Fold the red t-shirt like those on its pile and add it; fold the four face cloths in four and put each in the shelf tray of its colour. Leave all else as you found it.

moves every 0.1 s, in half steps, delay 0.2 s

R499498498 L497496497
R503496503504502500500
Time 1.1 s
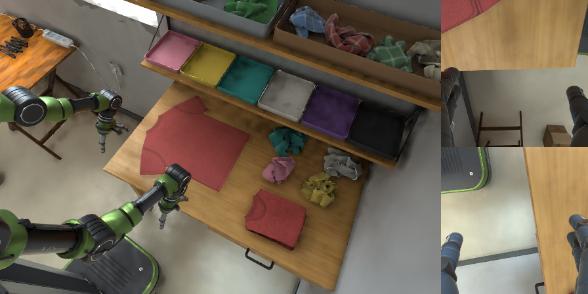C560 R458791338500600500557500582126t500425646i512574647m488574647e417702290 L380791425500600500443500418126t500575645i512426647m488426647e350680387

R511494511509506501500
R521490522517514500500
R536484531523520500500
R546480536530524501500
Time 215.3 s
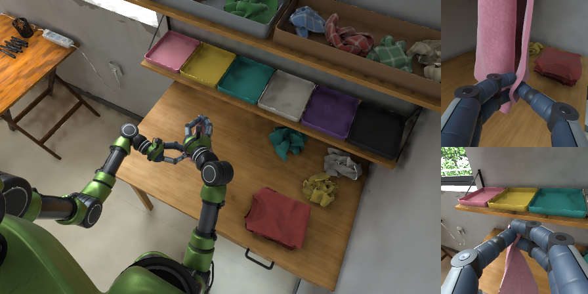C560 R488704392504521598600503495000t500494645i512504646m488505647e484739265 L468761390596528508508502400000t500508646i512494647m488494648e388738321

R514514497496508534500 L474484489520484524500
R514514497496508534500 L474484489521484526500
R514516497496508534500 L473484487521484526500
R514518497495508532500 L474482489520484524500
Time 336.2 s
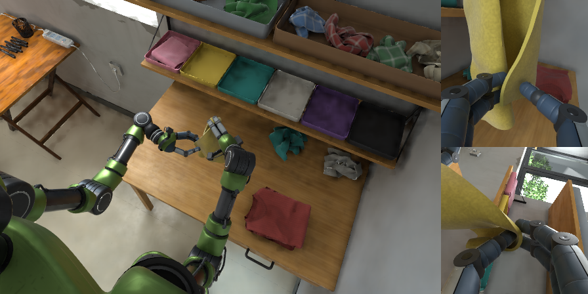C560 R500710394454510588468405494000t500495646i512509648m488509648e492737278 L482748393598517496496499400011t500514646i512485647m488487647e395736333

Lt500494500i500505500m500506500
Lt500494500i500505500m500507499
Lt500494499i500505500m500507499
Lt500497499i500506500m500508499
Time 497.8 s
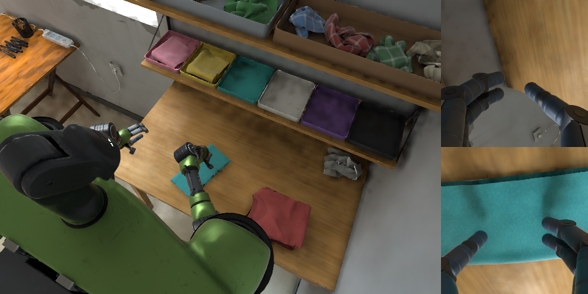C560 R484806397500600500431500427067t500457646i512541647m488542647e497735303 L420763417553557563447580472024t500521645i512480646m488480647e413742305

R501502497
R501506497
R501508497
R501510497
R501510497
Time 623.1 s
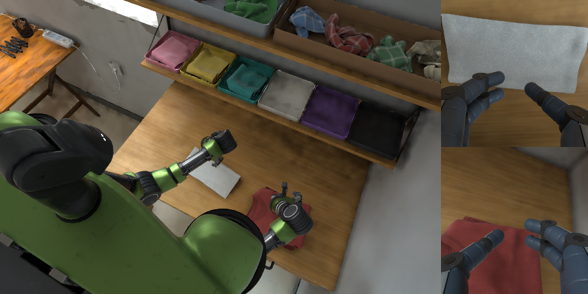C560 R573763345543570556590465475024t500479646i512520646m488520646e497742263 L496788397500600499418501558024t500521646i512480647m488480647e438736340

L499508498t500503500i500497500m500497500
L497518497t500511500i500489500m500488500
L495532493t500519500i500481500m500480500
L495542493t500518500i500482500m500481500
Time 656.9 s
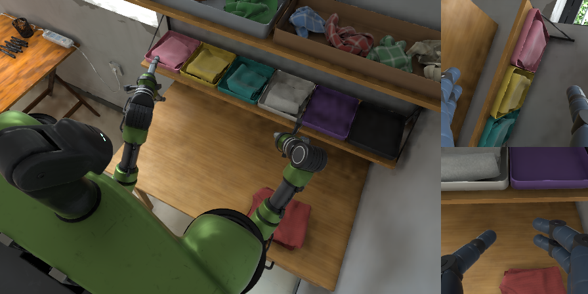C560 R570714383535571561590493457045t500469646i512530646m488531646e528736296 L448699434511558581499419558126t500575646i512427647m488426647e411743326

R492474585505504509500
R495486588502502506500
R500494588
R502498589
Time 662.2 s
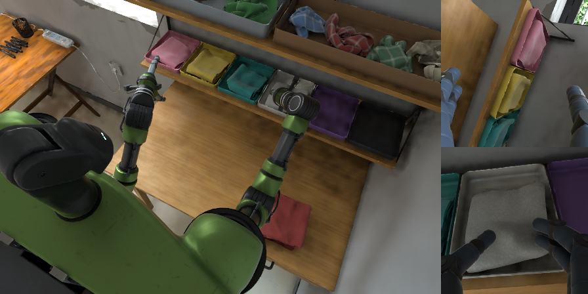C560 R571713427532572562589501454046t500468646i512530646m488532647e534722321 L448699434511558581499419558126t500575646i512427647m488426647e411743326

R449478507506500498500
R448486509506500498500
R449490511506500498500
R447494514506500498500
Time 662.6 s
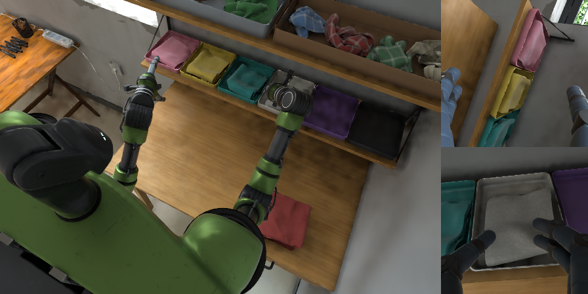C560 R564707427533569564589500454045t500468646i512530646m488531646e532722322 L448699434511558581499419558126t500575646i512427647m488426647e411743326

R446496515
R446498515504500499500
R446498515504498499500
R448498516505500496500
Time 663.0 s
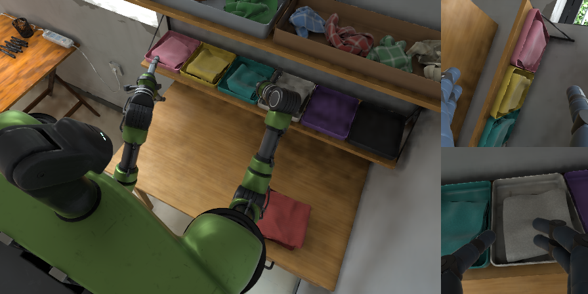C560 R556706430534567566589500453045t500468646i512530646m488531646e527723323 L448699434511558581499419558126t500575646i512427647m488426647e411743326

R450496515
R456498515504500499500
R466498511
R479498506
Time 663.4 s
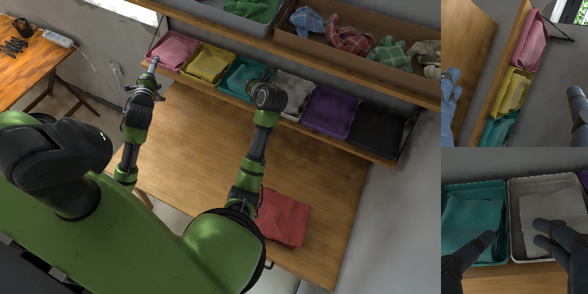C560 R547706433535565567589500454045t500468646i512530646m488531646e523724323 L448699434511558581499419558126t500575646i512427647m488426647e411743326

R490498502502500499500
hold
hold
hold
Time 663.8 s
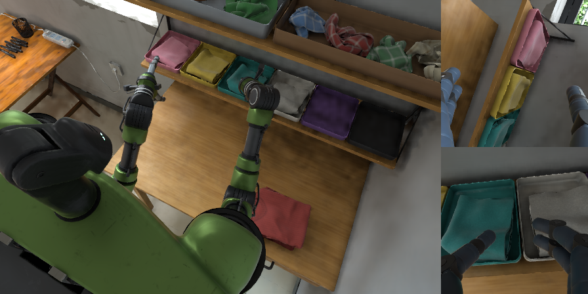C560 R542705435535564568589500454045t500468646i512530646m488531646e520724324 L448699434511558581499419558126t500575646i512427647m488426647e411743326

R500496478t500493500i500508500m500508500
R503494458498500501500t500484500i500517500m500516500
R506490427t500477500i500524500m500523500
R511490406496500501500t500474500i500526500m500526500
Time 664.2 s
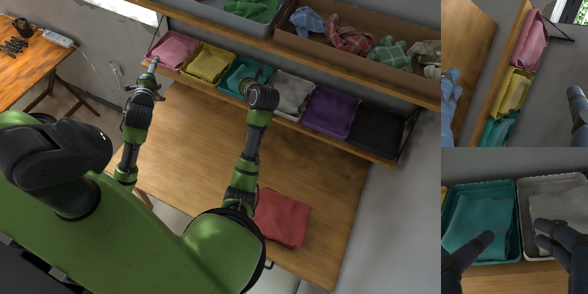C560 R542705434535564568589500454053t500464646i512534646m488535646e520724323 L448699434511558581499419558126t500575646i512427647m488426647e411743326

R514492392t500473499i500525500m500525500
R519494388496500501500t500481500i500520500m500520500
R521498387496500501500t500489499
R526498389494500502500m500505500
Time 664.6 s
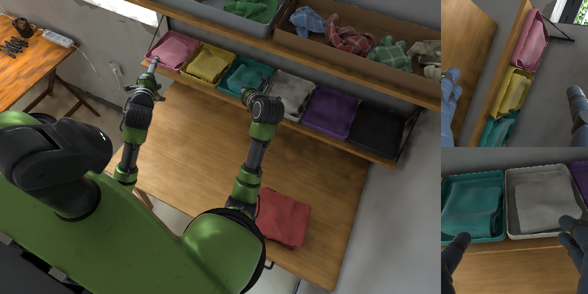C560 R544704418535565567589500454117t500432646i512566647m488566647e521728317 L448699434511558581499419558126t500575646i512427647m488426647e411743326

R528502390494500500500i500501500
R532504393494502500500t500499500
R532510393494502500500
R534514395492502501500
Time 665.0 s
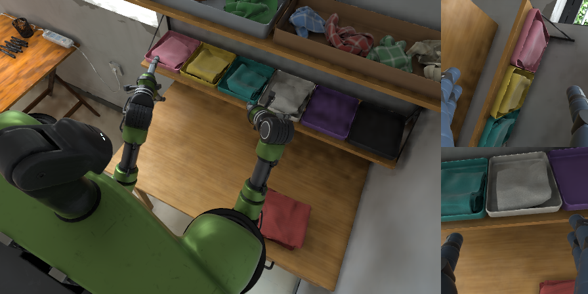C560 R548704400534567566589500454126t500425645i512574647m488574647e522733307 L448699434511558581499419558126t500575646i512427647m488426647e411743326

R537518396492502501500
R539520397491502499500
R543526400
R543530400494502500500
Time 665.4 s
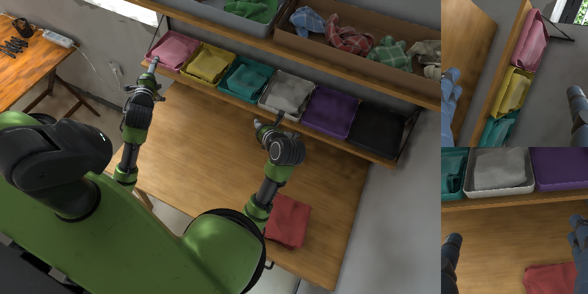C560 R554706382535569563588498453126t500425645i512574647m488574647e523737297 L448699434511558581499419558126t500575646i512427647m488426647e411743326

R546534403494502500500
R547536405492502501500
R550538408491502499500
R548540413
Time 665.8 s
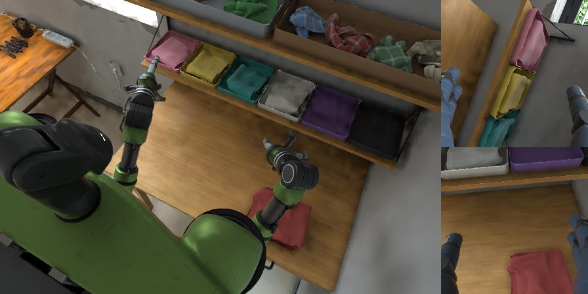C560 R562712365535571561588497453126t500425645i512574647m488574647e522740287 L448699434511558581499419558126t500575646i512427647m488426647e411743326

R543534428494502500500
R532528445
R519516467
hold
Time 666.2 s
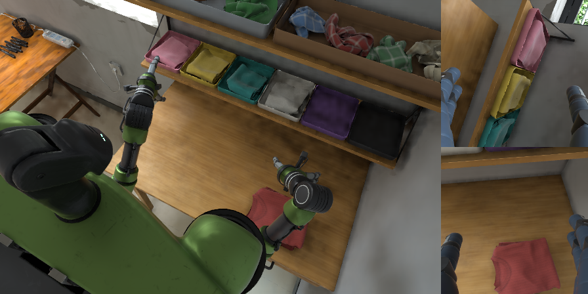C560 R570718352536574558588495452126t500425645i512574647m488574647e520741279 L448699434511558581499419558126t500575646i512427647m488426647e411743327

hold
hold
hold
hold
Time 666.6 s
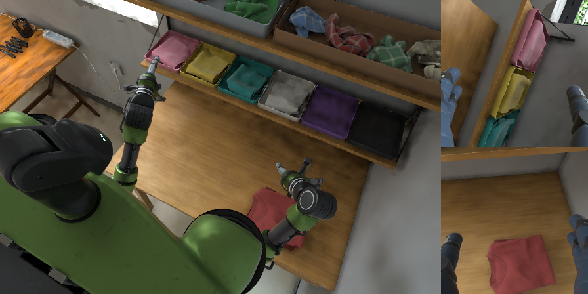C560 R572720349536574557588495452126t500425645i512574647m488574647e519742278 L448699434511558581499419558126t500575646i512427647m488426647e411743327

hold
hold
hold
hold
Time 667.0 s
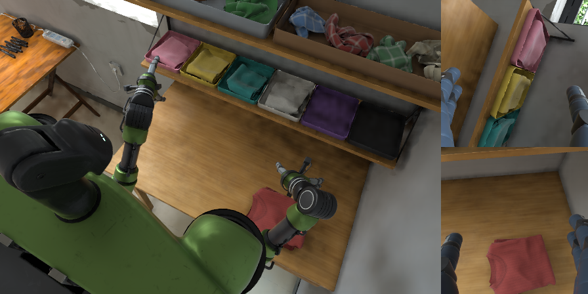C560 R572720349536574557588495452126t500425645i512574647m488574647e519742278 L448699434511558581499419558126t500575646i512427647m488426647e411743327

hold
hold
hold
hold
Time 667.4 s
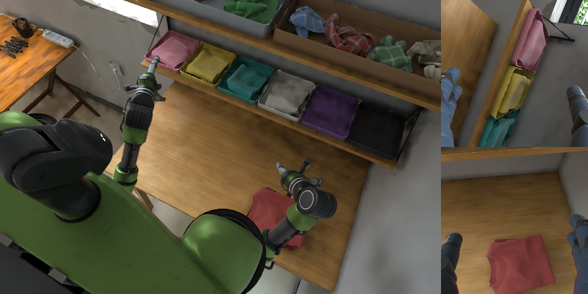C560 R572720349536574557588495452126t500425645i512574647m488574647e519742278 L448699434511558581499419558126t500575646i512427647m488426647e411743327

done
